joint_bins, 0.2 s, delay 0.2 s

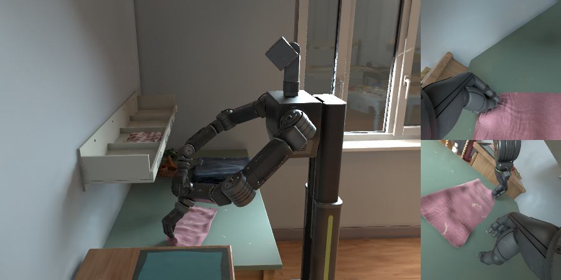R joints 60 44 -88 82 98 -39 -47, 519 -147 74, -1 0 -100, 32 95 0, 41, tips 12 13 105, 18 66 105, 3 66 105, -10 66 103, -24 68 92. L joints 50 24 -84 77 17 -71 95, 564 129 21, 0 0 -100, -90 -44 0, 0, tips 13 -38 104, 20 -41 105, 4 -37 105, -11 -39 102, -23 -40 92. Torso joints 788. Base. Camera 425 1479 867, -3 -95 -31, -100 3 -2

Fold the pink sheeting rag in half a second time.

128 128 128 128 128 128 128 131 128 128 128 128 128 128 128 128 128 128 128 128 128 128 128 128 129 129 129 128 127 128 0 128 128 128 128 128 128 128 128 128 128 128 128 128 128 128 128 128 128 128
